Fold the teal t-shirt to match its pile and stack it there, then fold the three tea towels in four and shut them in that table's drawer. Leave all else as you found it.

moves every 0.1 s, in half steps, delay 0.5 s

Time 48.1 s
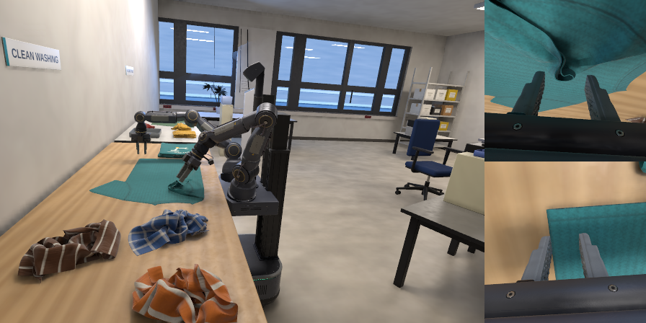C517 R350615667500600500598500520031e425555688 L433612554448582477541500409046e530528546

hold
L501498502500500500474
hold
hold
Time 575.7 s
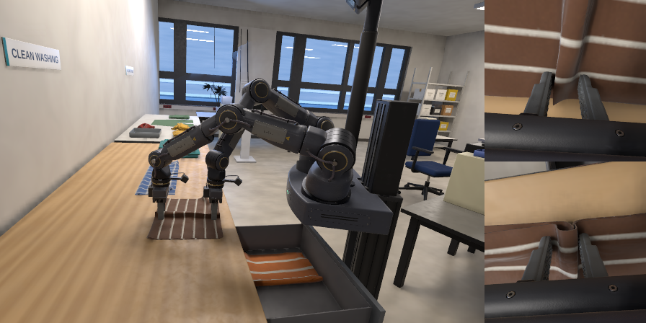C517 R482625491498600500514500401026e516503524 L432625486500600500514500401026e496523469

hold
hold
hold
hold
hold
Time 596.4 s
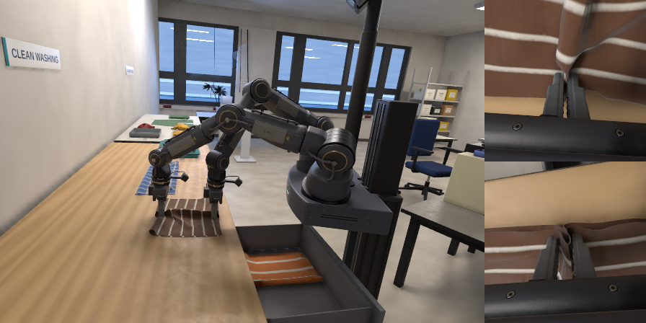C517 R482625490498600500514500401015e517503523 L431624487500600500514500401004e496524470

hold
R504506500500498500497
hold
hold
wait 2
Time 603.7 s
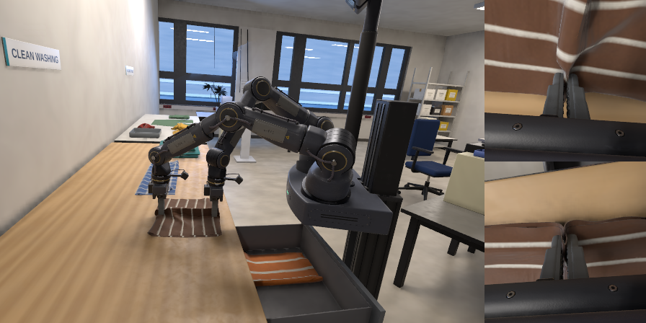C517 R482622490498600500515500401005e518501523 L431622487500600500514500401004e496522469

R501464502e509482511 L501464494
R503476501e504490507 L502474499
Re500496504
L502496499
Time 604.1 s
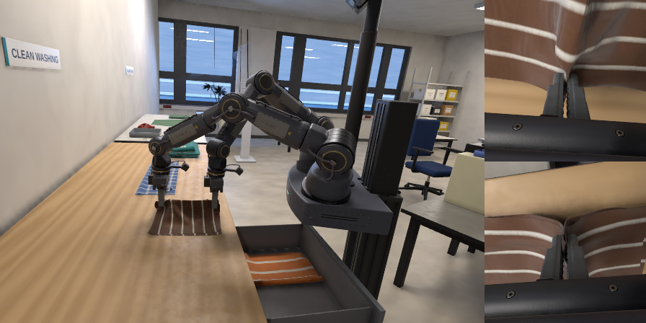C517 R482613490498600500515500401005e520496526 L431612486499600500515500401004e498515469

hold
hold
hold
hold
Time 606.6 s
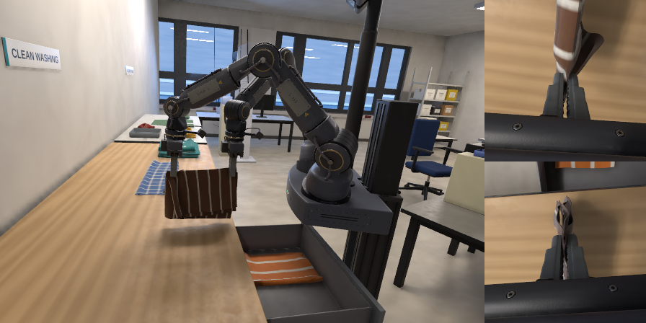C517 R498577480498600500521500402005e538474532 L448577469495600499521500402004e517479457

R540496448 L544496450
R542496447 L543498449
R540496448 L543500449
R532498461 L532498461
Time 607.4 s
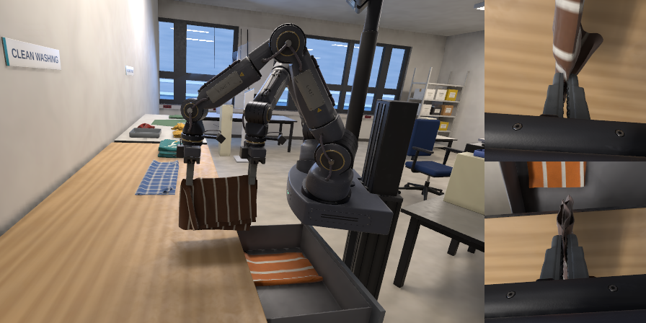C517 R515576460498600500521500402005e545473519 L465576449495600499521500402004e529469444

hold
hold
hold
R502500503
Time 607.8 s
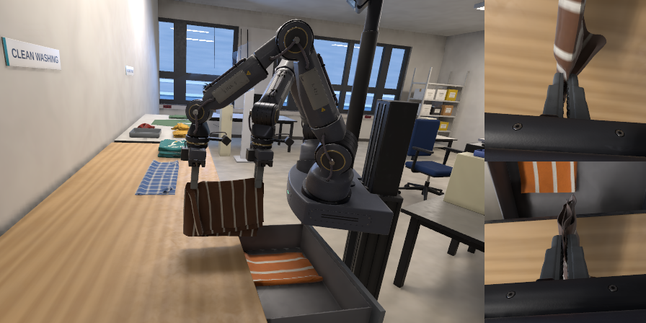C517 R519576455498600500521500402005e546474515 L469576444495600499521500402004e532467440

L501498502
R502498503
hold
hold
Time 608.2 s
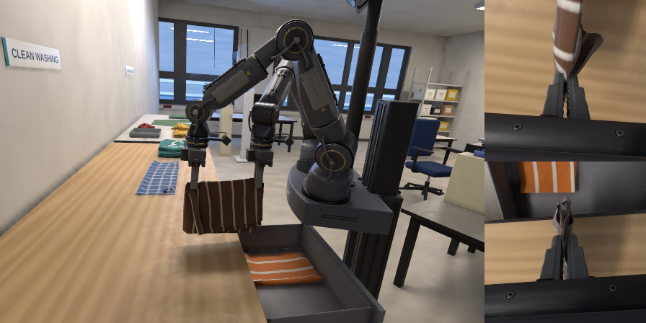C517 R519576455498600500521500402005e546474515 L469576444495600499521500402004e532467440

hold
hold
hold
hold
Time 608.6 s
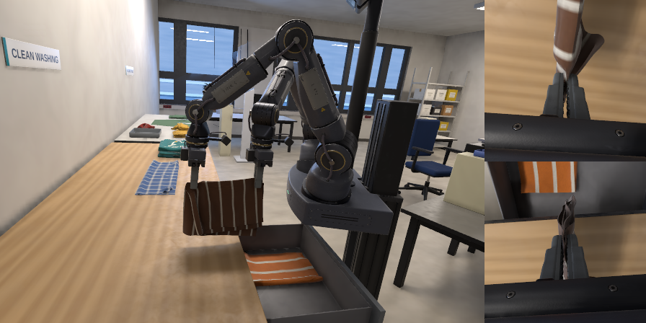C517 R518576455498600500521500402005e546474515 L469576444495600499521500402004e532467440

hold
hold
hold
B499501500
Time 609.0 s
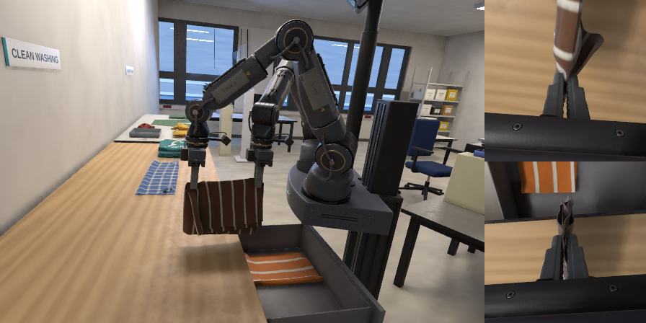C517 R519576455498600500521500402005e546474515 L469576444495600499521500402004e532467440

B494503500
B484508500
B474513500
B464519500
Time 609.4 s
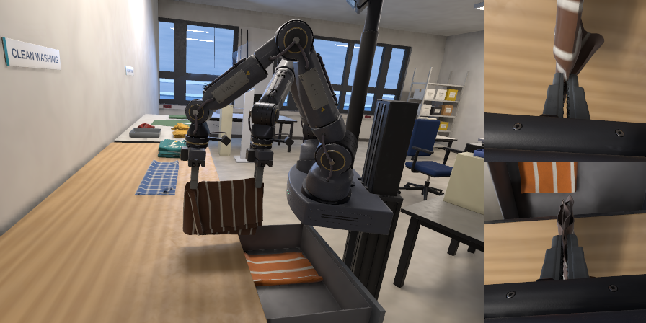C517 R519576455498600500521500402005e546474515 L469576444495600499521500402004e532467440

B455523501
L503498501 B448527501
B443529501
B439531500
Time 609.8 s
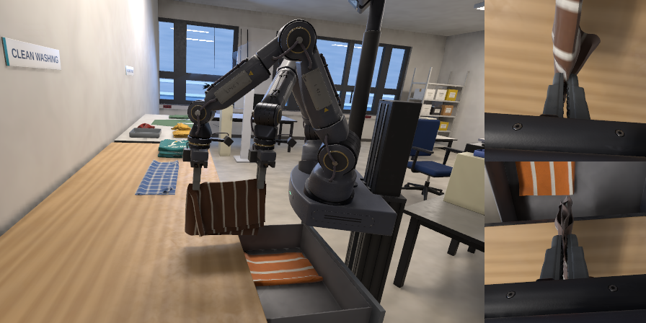C517 R522576453499600499521500402005e549474513 L472576442495600499521500402004e535467438

B437532501
B437532501
B440531501
B445529500
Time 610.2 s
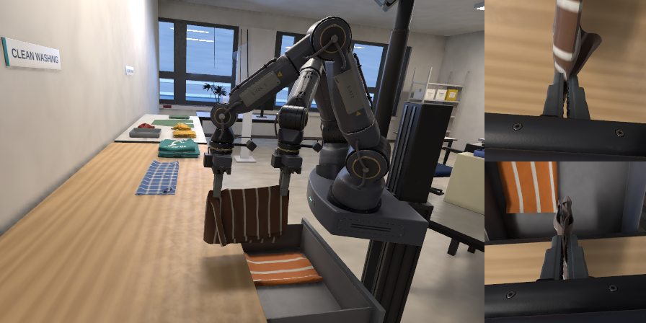C517 R540576440498600500521500402005e565474502 L490576429495600499521500402004e551467427

B449526501
B457522501
B464518501
B473514500
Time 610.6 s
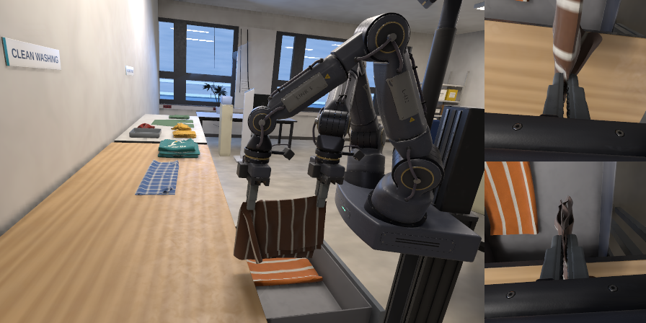C517 R564576423498600500521500402005e589474485 L514576412495600499521500402004e575467410

B485508500
hold
hold
hold
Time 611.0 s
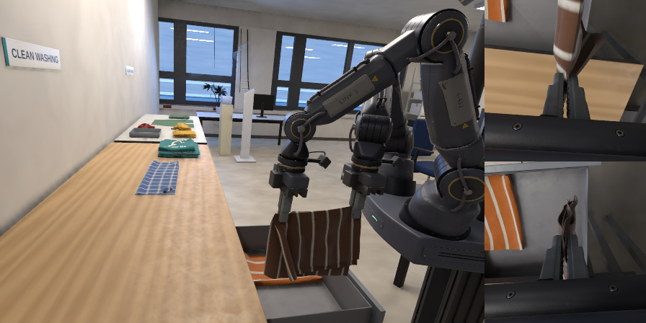C517 R582576410498600500521500402005e608474472 L532576399495600499521500402004e594467397

hold
hold
R503498501
hold
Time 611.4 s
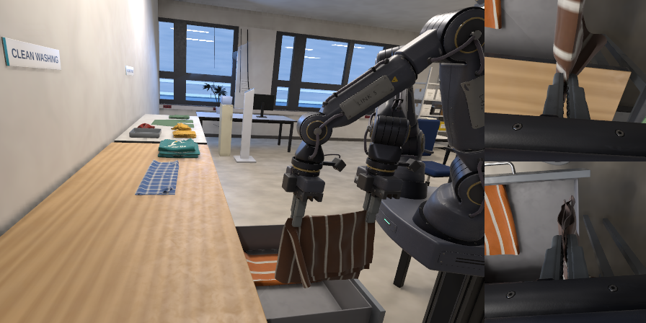C517 R587576407498600500521500402005e615474467 L537576395495600499521500402004e601467392

hold
hold
hold
hold
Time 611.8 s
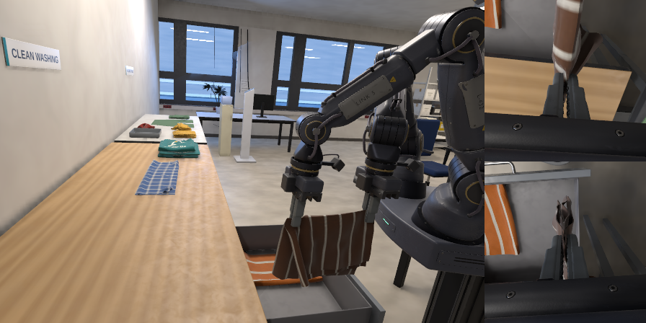C517 R587576406498600500522500402005e615474467 L537576395495600499521500402004e601467392

hold
hold
hold
hold
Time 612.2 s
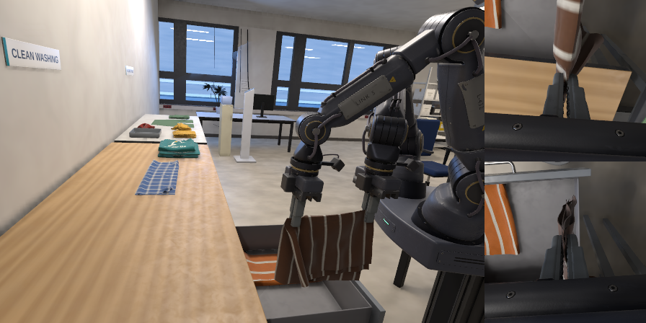C517 R587576406498600500521500402005e615474467 L537576395495600499521500402004e601467392

hold
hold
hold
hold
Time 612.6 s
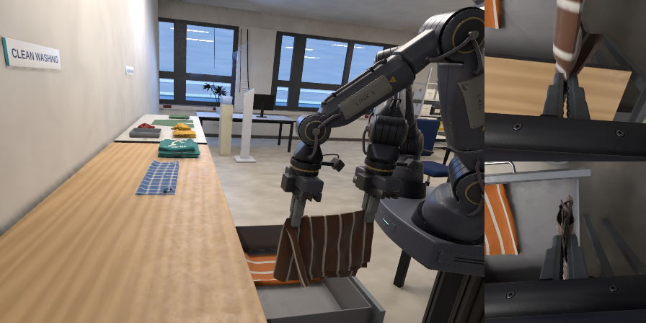C517 R587576406498600500521500402005e615474467 L537576395495600499521500402004e601467392

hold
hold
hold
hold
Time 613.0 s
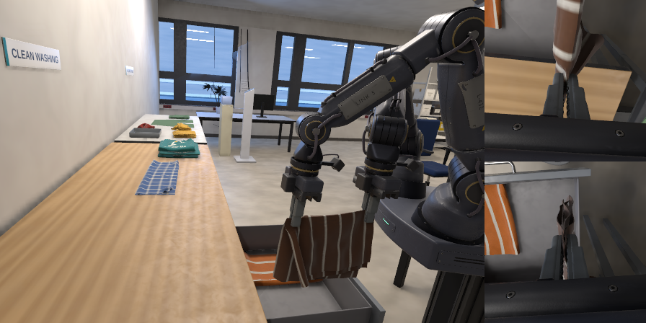C517 R587576406498600500521500402005e615474467 L537576395495600499521500402004e601467392

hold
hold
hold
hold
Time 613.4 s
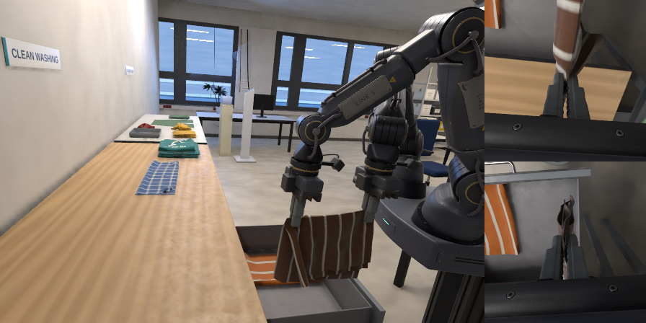C517 R587576406498600500522500402005e615474467 L537576395495600499521500402004e601467392

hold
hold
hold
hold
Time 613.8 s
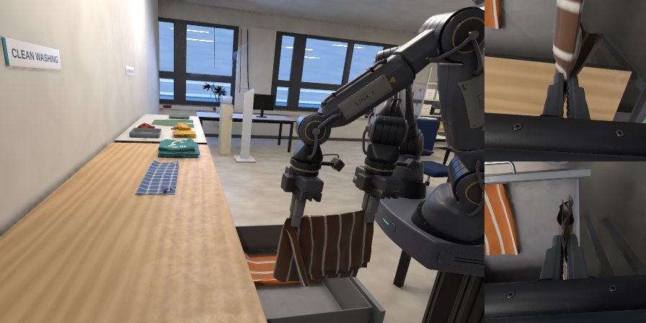C517 R587576406498600500521500402005e615474467 L537576395495600499521500402004e601467392

R500512512 L500512512
R498526520 L501528523
R497542528 L499544532
R496554531 L497554535
R495560529 L498560534
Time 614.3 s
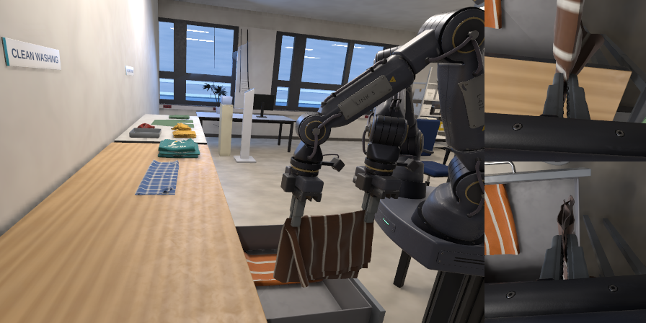C517 R587576406498600500521500402005e615474467 L537576395495600499521500402004e601467392

R495560522 L498562530
R498560515 L500560519
R501564509 L499562510
R502566503 L499562503
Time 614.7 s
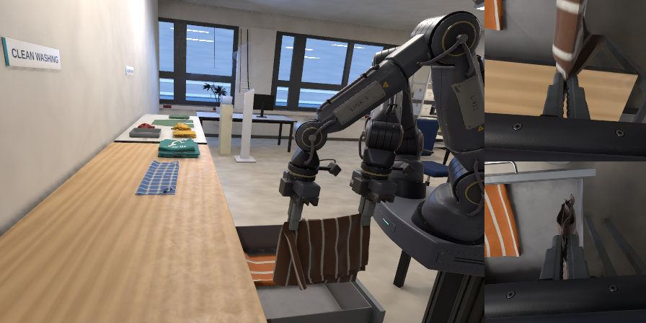C517 R586581410498600500521500402005e613475467 L537581399495600499521500402004e597469394

R501566502 L500564500
R500566500 L501564497
R501568497 L502568496
R504566491 L502566492
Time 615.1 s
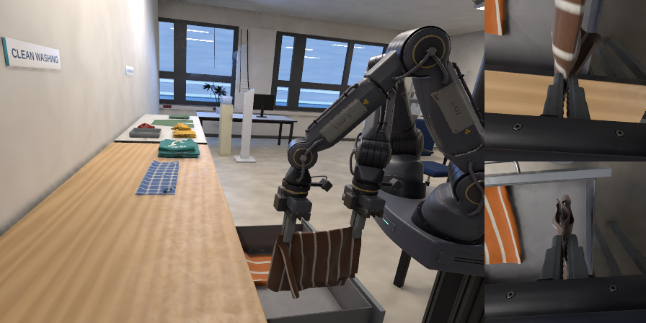C517 R585594414498600500521500402005e609479464 L536594404495600499521500402004e589475400

R506562487 L503562486
R506546487 L505546485
R504530491 L506530491
R501522502498500501500 L504522502
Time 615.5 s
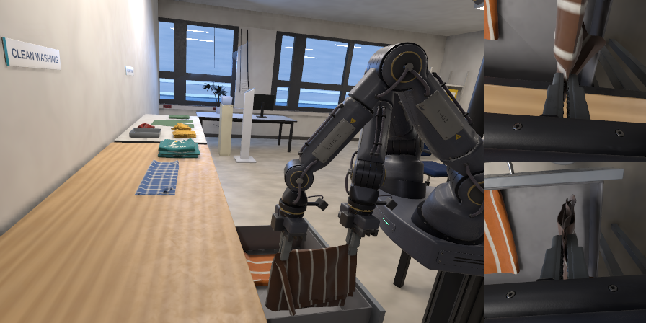C517 R585610414499600500522500402005e604489456 L535610404495600499521500402004e579486401

R499520513 L501520513497500499500
R497518525494500499500 L496520524494500499500
R497518533490500499500 L493518533490500499500
R496516538487500499500 L493514538487498499500
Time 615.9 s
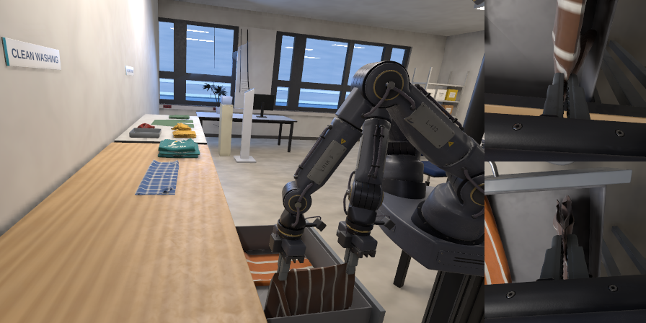C517 R585621412498600500521500402005e603497450 L536621401495600499521500402004e574493400

R494512539486500497500 L493510540487498499500
R492510543486500497500 L494508542486498497500
R490510544486500497500 L494510542485500498500
R493512540486500497500 L495512541485500498500
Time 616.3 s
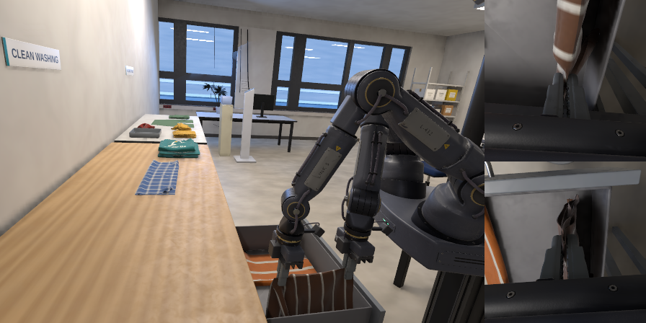C517 R585625414499600498521498402005e601498451 L535626404495600497521498402004e572496404

R493516540486500497500 L495514541486500497500
R494518539486498497500 L495518541486498497500
R494518539486498497500 L494520539487498499500
R496520538487500499500 L495522537487500499500
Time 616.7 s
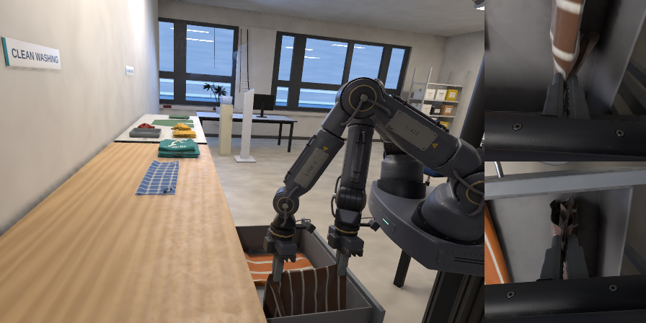C517 R583629423501599488521488403005e592499462 L533629413498599487522488403004e572502422

R495524537487500499500 L495524534487500499500
R494526532486500497500 L496526531486500497500
R496528531486500497500 L494528532487500499500
R496530531487500499500 L495528529487500499500
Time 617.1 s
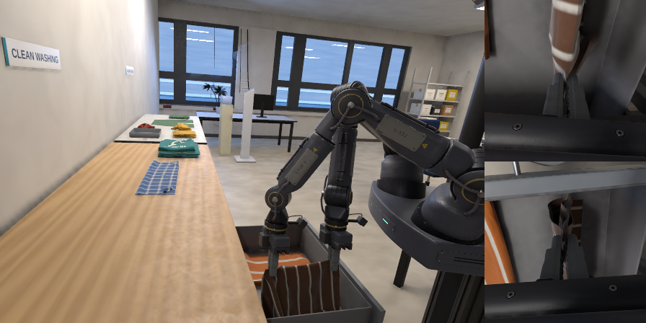C517 R581632430503598479521479405005e587502471 L532632420500598478522479405004e573507431

R497532528487500499500 L496528527489500498500
R496534527486500497500 L496530524488498496500
R496534524486500497500 L498534523486498497500
R498536523486500497500 L498538523486500497500
